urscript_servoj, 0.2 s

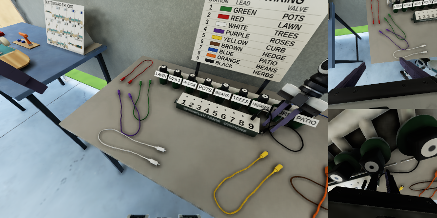R joints 96 60 -118 63 124 -84 54, 447 -434 29, -22 35 -91, -85 -52 1, 23. L joints 151 78 -126 111 107 -89 6, 427 368 278, 31 -15 -94, -43 -90 0, 128. Torso joints 329. Base. Head 0 50. Camera 147 0 494, 64 0 -76, 0 -100 0
servoj([1.6697, 1.0523, -2.0674, 1.0986, 2.1644, -1.4739, 0.9391]) # right
rq_move(208) # right
servoj([2.6330, 1.3583, -2.1909, 1.9309, 1.8750, -1.5522, 0.1076]) # left
rq_move(0) # left
set_torso([0.329])
set_base([0.000, 0.000, 0.0000])
set_head([0.0024, 0.8700])

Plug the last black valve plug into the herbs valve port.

servoj([1.6456, 1.0576, -2.0637, 1.1221, 2.1588, -1.4383, 0.9408]) # right
set_base([0.000, 0.000, -0.0001])
set_head([0.0047, 0.8684])
